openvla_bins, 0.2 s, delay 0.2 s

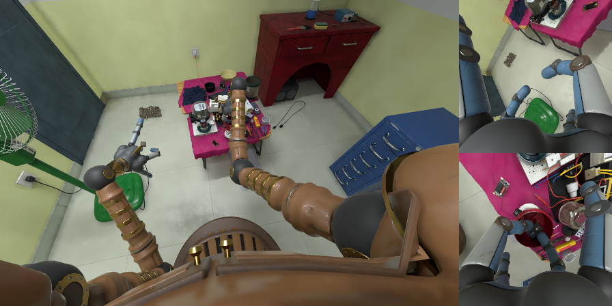R 11 -215 997, -12 39 92, 85 -43 29, 20, tips 0 -21 178, 115 0 177, 0 19 178, -115 0 177. L -412 -19 769, 5 -36 93, 100 6 -4, 40, tips 0 30 163, 144 0 160, 0 -30 163, -144 0 159. Camera 872, 0 -56 -83

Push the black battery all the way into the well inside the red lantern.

130 129 123 128 128 128 3 128 131 127 126 128 130 128 125 127 130 128 130 128 128 128 128 128 128 52 128 128 128 128 128 128 128 128 128 128 128 128
